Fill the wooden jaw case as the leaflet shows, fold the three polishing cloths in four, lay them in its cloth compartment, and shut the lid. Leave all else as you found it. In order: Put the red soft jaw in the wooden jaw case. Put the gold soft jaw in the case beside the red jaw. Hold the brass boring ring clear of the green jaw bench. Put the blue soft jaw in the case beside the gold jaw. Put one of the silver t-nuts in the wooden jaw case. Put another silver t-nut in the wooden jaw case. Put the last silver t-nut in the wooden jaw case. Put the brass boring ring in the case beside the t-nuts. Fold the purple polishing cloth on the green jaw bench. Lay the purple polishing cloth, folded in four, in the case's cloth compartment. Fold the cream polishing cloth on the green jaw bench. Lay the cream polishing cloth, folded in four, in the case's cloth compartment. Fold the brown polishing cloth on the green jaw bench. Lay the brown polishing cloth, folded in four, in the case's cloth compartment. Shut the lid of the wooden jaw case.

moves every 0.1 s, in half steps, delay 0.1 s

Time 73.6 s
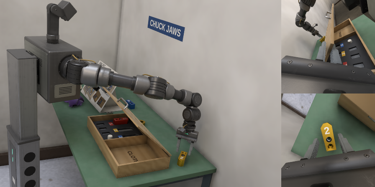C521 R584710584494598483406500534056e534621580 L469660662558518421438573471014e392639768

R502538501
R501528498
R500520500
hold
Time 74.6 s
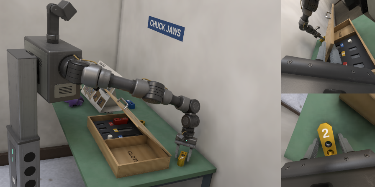C521 R584718584494598484406500534056e533626584 L469660662558518421438573471014e392639768

hold
R500498500500500500460
R500498500500500500490
R500498500500500500490
R500498500500500500490
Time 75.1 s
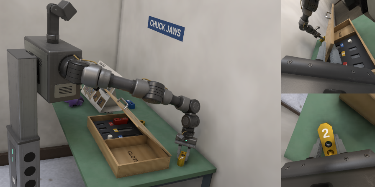C521 R584718584494598484406500534035e533626584 L469660662558518421438573471014e392639768

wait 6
R499498502
hold
hold
hold
hold
R502490501
R502482501
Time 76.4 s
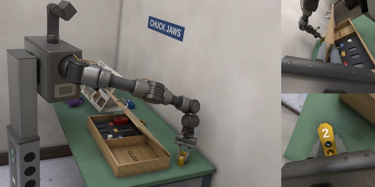C521 R584718584494598484406500534035e533626584 L469660662558518421438573471014e392639768

R500470500
R498460499
R500446500
R500438500500500497500
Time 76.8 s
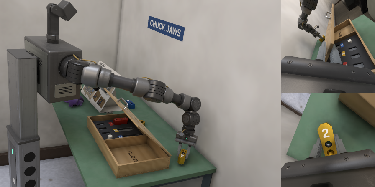C521 R584714584494598484406500534035e533623582 L469660662558518421438573471014e392639768

R499438494501496498500e501444460
R499442482500490500500e501446460
R499446466502484501500e499454453
R498452450500476500500e495462438
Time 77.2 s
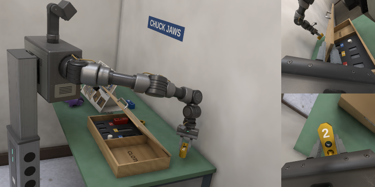C521 R584703583495599484405500532035e534613575 L469660662558518421438573471014e392639768

R499456436503470500500e486464428
R500462426503464500500e485468422
R501466422503462500500e482472422
R501466422501460498500e478474424
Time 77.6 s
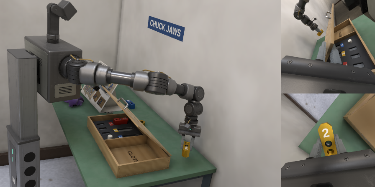C521 R584695572498599484401500514035e532607562 L470660662558518421438573471014e392639768

R498466425500460500500e478474431
R494470429502462501500
R490474439502462501500
R485482448500462500500
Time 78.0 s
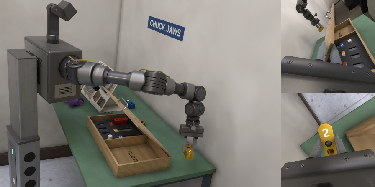C521 R584689558502599485401500488035e528602549 L470660662558518421438573471014e392639768

R479488458500462500500
R476492463500462500500
R473492466500460500500
R473492466500460500500
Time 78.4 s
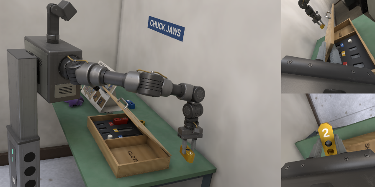C521 R581687549505599487407500464035e523601538 L470660662558518421438573471014e392639768

R475494467500462500500
R475494467500462500500
R474494469500462500500
R472494468500460500500
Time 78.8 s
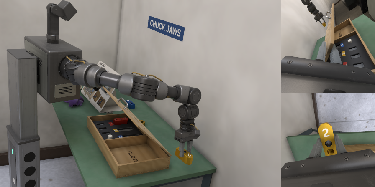C521 R576686543509599488419500442035e517602528 L470660662558518421438573471014e392639768

R472494468500462500500
R473494466500462500500
R475494470500466500500
R479496475500470500500
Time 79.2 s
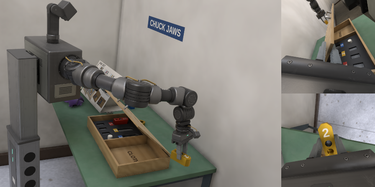C521 R571685536511599491436500423035e510605519 L470660662558518421438573471014e392639768

R485496483500478500500
R490496490500486500500
R494496495500492500500
hold
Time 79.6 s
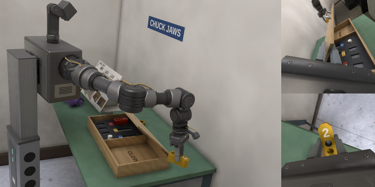C521 R568685532512599493449500414035e506608514 L470660662558518421438573471014e392639768

hold
hold
R500498500
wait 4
L508488503496500505500
L516478505494500511500
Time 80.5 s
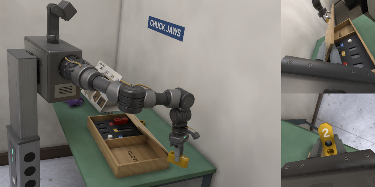C521 R568685532513599493450500413035e505609513 L470660662558518421438573471014e392639768

L525468510492500514500
L530470511492500517500
L534466514490500520500
L538466517488500521500
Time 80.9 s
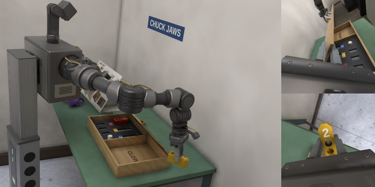C521 R568685532513599493450500413035e505609513 L474655664556520420431566468014e396632768

L542466521487500523500
L545466523489498524500
L551466525489498524500
L554468525487498526500
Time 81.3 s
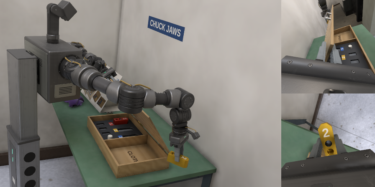C521 R568685532513599493450500413035e505609513 L482649667553522418422552464014e400625768

L557470527486500527500
L561472530487500530500e533462488
L563476529486500530500
L565480531486498530500
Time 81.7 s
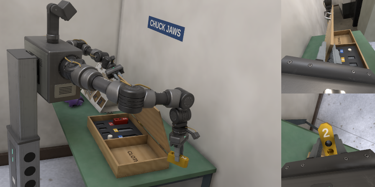C521 R568685532513599493450500413035e505609513 L491644672549524416415536461014e405621766

L565484531487498530500
L564488532487498530500
L564492532486500527500
L562496531486500527500
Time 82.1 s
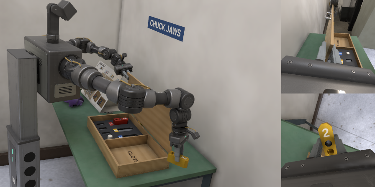C521 R568685532513599493450500413035e505609513 L503641677544526414410515458013e412617762

L559498529487500526500
L556500526487498526500
L553504524489498524500
L550506524490498523500
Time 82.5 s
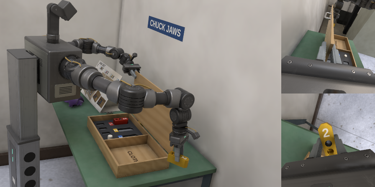C521 R568685532513599493450500413035e505609513 L514640683540526412409496458013e420616756

L544508522492500519500
L541508519492500519500
L535508517492500517500
L530508514493498515500
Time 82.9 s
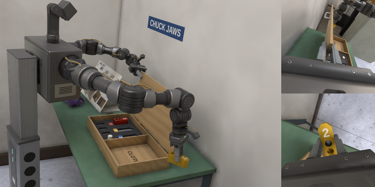C521 R568685532513599493450500413035e505609513 L523642687536525410411481459013e428615748

L518506509
hold
hold
hold
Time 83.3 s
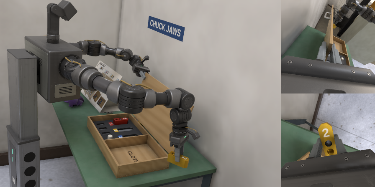C521 R568685532513599493450500413035e505609513 L528643689535525410413473459013e433615743

hold
hold
L499498502
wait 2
R498496503501500498500
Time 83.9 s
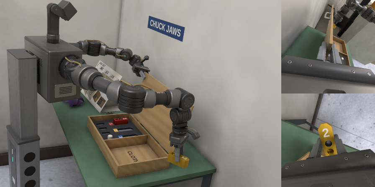C521 R568685532513599493450500413035e505609513 L527643689535525410413474459013e433615743

R495498506502498497500
R493500512505498497500
R489500517507496495500 L497500500
R488500521509494492500
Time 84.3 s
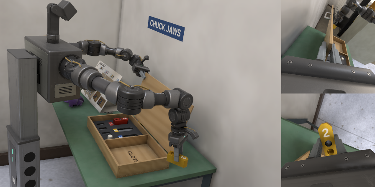C521 R567685533514599495451503413035e504609512 L527643689535525410413474459013e433615743

R485502526510494490500
R481504531513492490500
R479504537514490488500e465516473
R476502540514488488500
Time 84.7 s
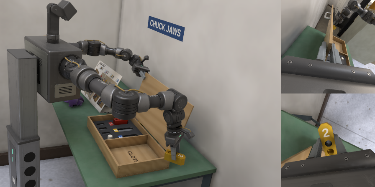C521 R564686538520598503455512411035e499613508 L527643689535525410413474459013e433615743

R472502542510488490500
R468502544508488493500
R467500545505486494500e483502486
R463500550501484496500
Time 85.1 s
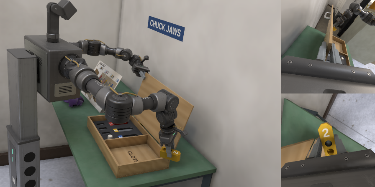C521 R559687546526596510463520409035e494615504 L527643689535525410413474459013e433615743

R460500550498484496500
R460498555497482498500
R461498553497482498500
R460500555496482499500
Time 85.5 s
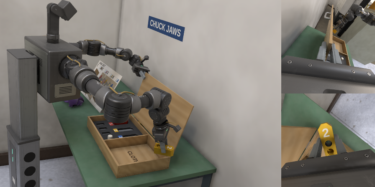C521 R552687556527596512474519405035e493615504 L527643689535525410413474459013e433615743

R461500553496482499500
R458500553496482499500
R460498555496482499500
R460498557496482499500
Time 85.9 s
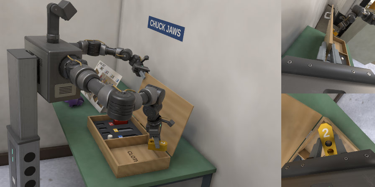C521 R545688566526596512485517403035e496613506 L527643689535525410413474459013e433615743

R460500560496482499500
R461500563496482499500
R461500566494482501500
R461500569493480502500
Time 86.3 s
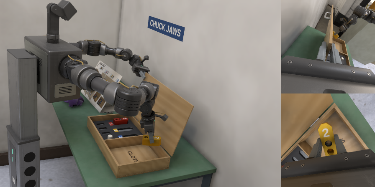C521 R538688577526596512496514401035e502611511 L527643689535525410413474459013e433615743

R463500570493480502500
R463500570494482501500e557472570
R462500572496482502500e557468576
R463498570496482502500
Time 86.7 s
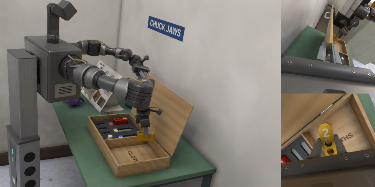C521 R531689590523597511508510401035e513607522 L527643689535525410413474459013e433615743

R462498572495482503500
R462500572493482502500
R463500573493480502500
R464500571493480502500
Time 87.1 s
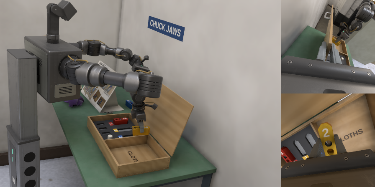C521 R524689603521597510520506402035e524602539 L527643689535525410413474459013e433615743

R464500571495482503500e534480608
R463500570496482502500e528480606
R464500568496482502500
R465502567496484502500
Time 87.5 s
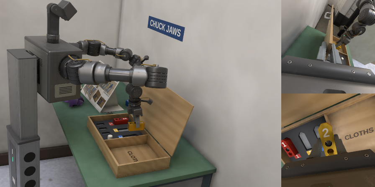C521 R518689616518598509531503405035e531598559 L527643689535525410413474459013e433615743

R466502565496486502500
R469504562496490502500
R471504559497490500500
R475508554497494500500
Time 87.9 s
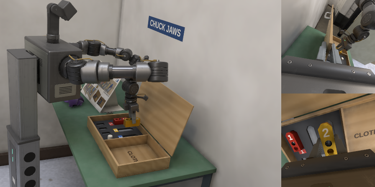C521 R512690628516598507539500408035e533597577 L527643689535525410413474459013e433615743

R476508553
R479510550500498500500
R481512546e494504559
R483514540e494506549
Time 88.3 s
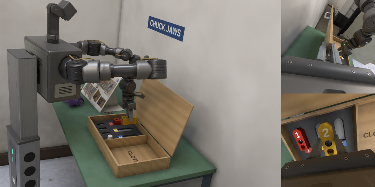C521 R508692638516598507542500409035e533598592 L527643689535525410413474459013e433615743

R486516534e495510542
R488520529e496518535
R491524521e495520532
R494528513e499520517
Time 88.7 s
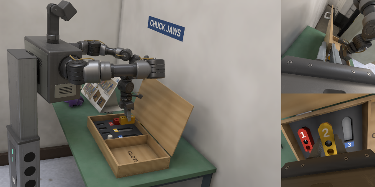C521 R505696644516598507542500409035e532600600 L527643689535525410413474459013e433615744

R497526508
R498524503
R499518502
R498514499
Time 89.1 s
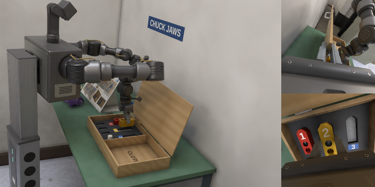C521 R505701646516598507542500409035e532604603 L527643689535525410413474459013e433615743

R500508500
hold
hold
hold
